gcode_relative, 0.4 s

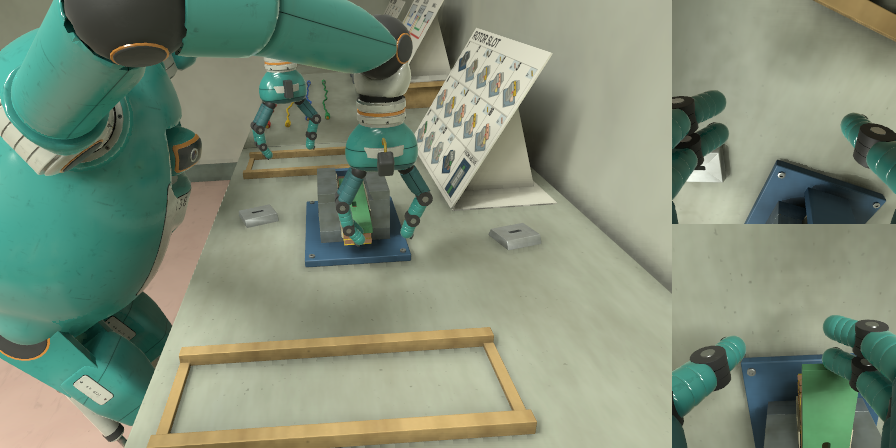R 447 -308 83, 0 0 -100, -99 11 0, 49, tips 0 -33 146, 12 32 147, -12 33 147. L 347 84 93, 0 0 -100, 97 24 0, 72, tips 0 46 145, 12 -44 147, -12 -44 147. Base. Camera 305 -941 401, 11 90 -43, 99 -15 -5

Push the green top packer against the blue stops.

T1 G91 G1 X2.5 Y16.8 Z0.1 A0.0 B0.0 C0.0 S49.2
T2 G91 G1 X0.0 Y0.0 Z0.0 A0.0 B0.0 C0.0 S72.5
